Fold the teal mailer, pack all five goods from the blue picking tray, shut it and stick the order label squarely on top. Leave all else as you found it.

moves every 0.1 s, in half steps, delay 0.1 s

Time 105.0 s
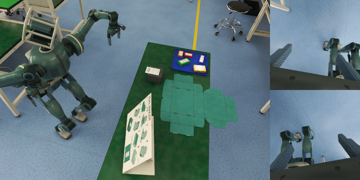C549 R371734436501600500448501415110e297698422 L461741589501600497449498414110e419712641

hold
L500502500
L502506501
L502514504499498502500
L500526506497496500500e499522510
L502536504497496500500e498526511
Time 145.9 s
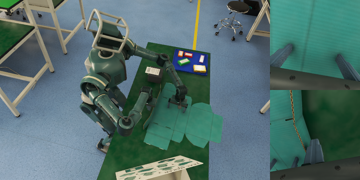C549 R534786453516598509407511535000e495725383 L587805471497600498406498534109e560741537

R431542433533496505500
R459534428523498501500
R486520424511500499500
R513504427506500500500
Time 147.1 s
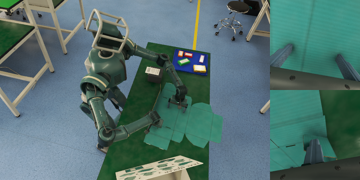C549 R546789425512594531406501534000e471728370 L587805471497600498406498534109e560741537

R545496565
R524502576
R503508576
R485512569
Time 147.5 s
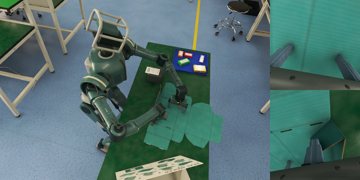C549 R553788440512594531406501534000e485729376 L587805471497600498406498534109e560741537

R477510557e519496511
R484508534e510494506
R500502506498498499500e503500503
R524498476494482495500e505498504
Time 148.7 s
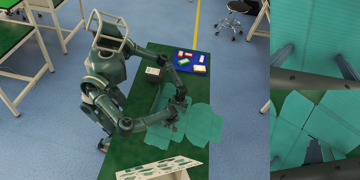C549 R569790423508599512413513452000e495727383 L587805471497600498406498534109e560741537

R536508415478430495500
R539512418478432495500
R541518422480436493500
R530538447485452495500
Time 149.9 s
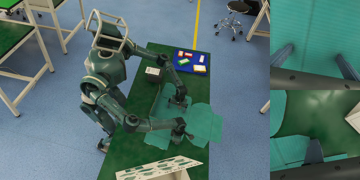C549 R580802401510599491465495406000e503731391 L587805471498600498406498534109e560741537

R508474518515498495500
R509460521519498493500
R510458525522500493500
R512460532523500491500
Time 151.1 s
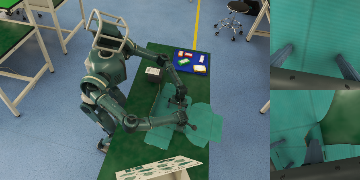C549 R588786425523593527469533411000e502730390 L587805471498600498406498534109e560741537

R519546548
R516554537
R510552525
R506532511
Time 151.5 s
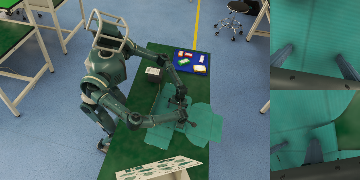C549 R591795434524593528469535412000e507734397 L587805471498600498406498534109e560741537

R503512503
hold
hold
R488476492496500502540
R473450485490500505540 L496522502500502500460
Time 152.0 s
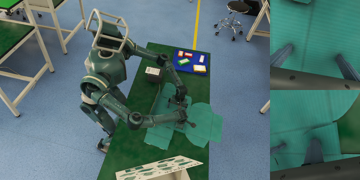C549 R592798435524593528469535412000e508736398 L587805471498600498406498534109e560741537

R465442488486500507540 L495494509496500502460
R462448499487500510540 L494462519492498503460
R459460514487498510540 L493422539487498502460
R457474529488498508540 L483408559485498505460
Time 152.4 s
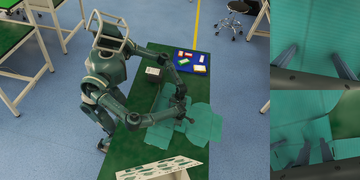C549 R585787433519596520467525409029e505728393 L586802473496600496406498534086e560740541

R458486540488500511540 L473428580485498505460e501476612
R461490548488500511540 L464448591485500505460e489482623
R466502552489498509534 L458452598486500507460
R474516552489498509500 L452450601486500507460
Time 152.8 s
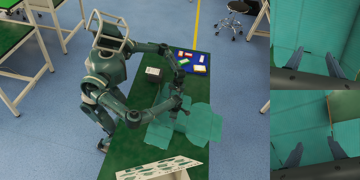C549 R576782442513599511467514407065e506723393 L580786489493598484406499533050e561735565

R484530552489500509500 L438462594486500507460
R491536553491500508500 L423480587486500507500
R493542544492500506500 L409496575488502508500
R497546534493500505500 L403510564489502506500
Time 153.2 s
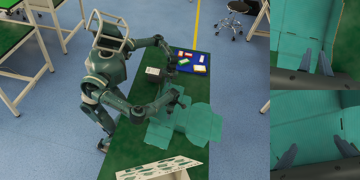C549 R572788454506600503467505406090e511724401 L567778509490596473405499533014e551733591

R497548521 L416542549492500506500
R499548510 L441574531493500505500
R502550504 L478592510
R500546503 L512588495e504522493
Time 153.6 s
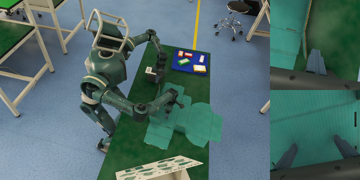C549 R571798459504600500466501406090e514729407 L549787519486593467406498533000e537734607

R500530503 L543550500
L566508509
L575488501
L574484484
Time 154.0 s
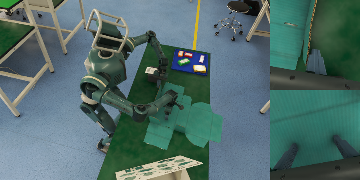C549 R571801459504600499466501406090e515730408 L557798520486593467406498534000e538736605

R499528502 L564484465
L554486449
L540488435
L527490426
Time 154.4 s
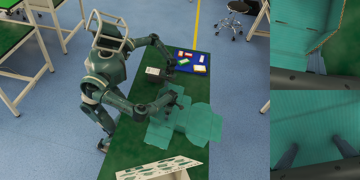C549 R571801459504600500466501406090e515731408 L570795513486593467406498534000e546738596

L507496424
L487504429e527506444
L469506434e521504454
L459506444
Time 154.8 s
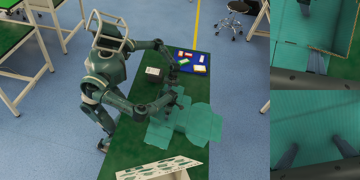C549 R571801459504600500466501406090e515730408 L572793497486593467406498534000e554741582

L449510459
L445510472
L466508487
hold
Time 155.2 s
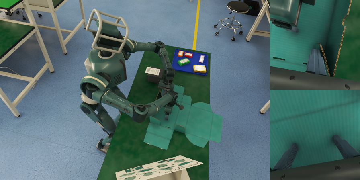C549 R571801459504600500466501406090e515731408 L561795488486593467406498533000e556743576

hold
hold
L503502500
hold
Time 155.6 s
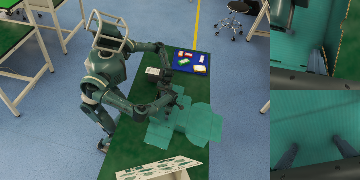C549 R571801459504600500466501406090e515731408 L559795487486593467406498533000e556743576

L504504498
hold
hold
hold
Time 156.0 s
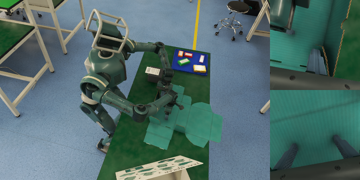C549 R571801459504600500466501406090e515731408 L560795487486593467406498533000e556743576

L537502503506482502500
L570500507512462505500
L590498514513446506500
L601500521513436506500
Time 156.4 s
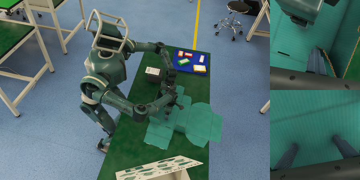C549 R571801459504600500466501406090e515731408 L569795488490595470401494515000e556742575

L603504528512430505500
L596508535510430503500e505486494
L591508538511430502500
L585504539511430502500
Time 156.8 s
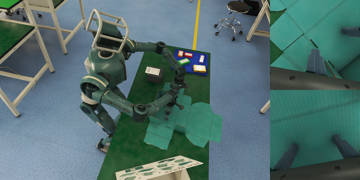C549 R571801459504600500466501406090e515730408 L588795495501597476408492462000e558740572

L584506538510430501500
L585508539509430502500
L581512538509432502500
L575518535510434501500
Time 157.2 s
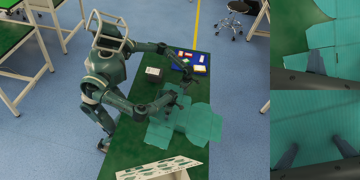C549 R571801459504600500466501406090e515730408 L605796502509599486441494420000e559738568

L553536524507454501500
L526554512504476501500
L510550503504492498500
L503534497507498495500
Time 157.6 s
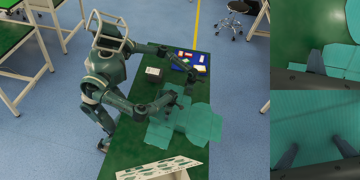C549 R571801459504600500466501406090e515730408 L614804506511599494467498406000e560740561

L496518483505500497500e502500486
L491512474e503496484
L489512472
L494510482497502503500
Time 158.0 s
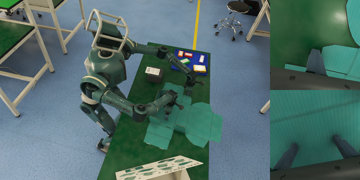C549 R571801459504600499466501406090e515730408 L614806504514599498468503405000e560741559

L498496490493502505500
L498480493486502507500
L499464489482502506500
L497460482481502507500
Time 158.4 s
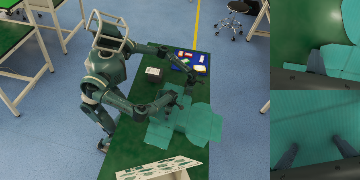C549 R571801459504600500466501406090e515731408 L613803503511599492467496406000e560740560

L494460474479500509500
L492464467477500509500
L488470456478502507500
L484476444479502509500
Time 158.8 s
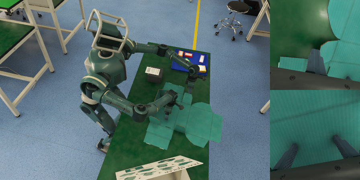C549 R571801459504600499466501406090e515731408 L612793498506597477468480407000e560739562

L478486434481502507500
L478494434482500506500
L477508435488500505500
L477520438492500503500e501510472
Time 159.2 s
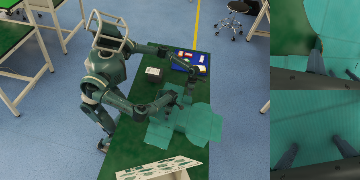C549 R571801459504600500466501406090e515731408 L607790484502594465469467411000e560740559

L479534445
L481544455499500502500
L486554464
L492552475
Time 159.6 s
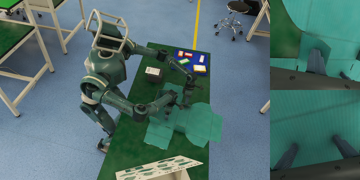C549 R571801459504600500466501406090e515730408 L602797473500593462469464412000e560743552

L498534487
hold
hold
L501474508505510497540
